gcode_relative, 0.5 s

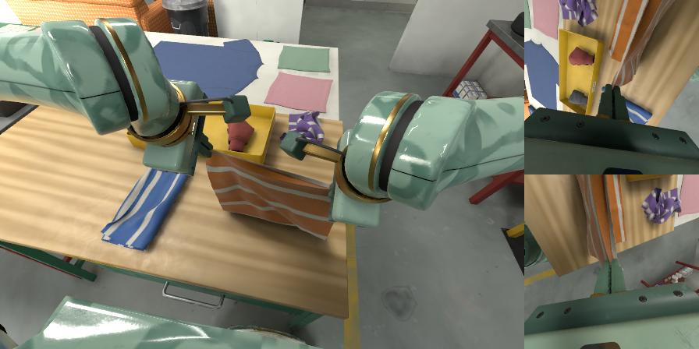R 352 -73 1097, 43 0 -90, 90 -3 43, 2. L 375 156 1131, 49 -1 -87, -87 0 -49, 2. Base. Head 10 52. Camera 127 13 1406, 61 11 -79, 17 -99 0

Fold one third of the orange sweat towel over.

T1 G91 G1 X-8.6 Y-0.3 Z-8.4 A-0.1 B4.7 C-0.3 S0.0
T2 G91 G1 X-10.0 Y-0.4 Z-10.4 A-0.1 B6.2 C0.1 S0.0
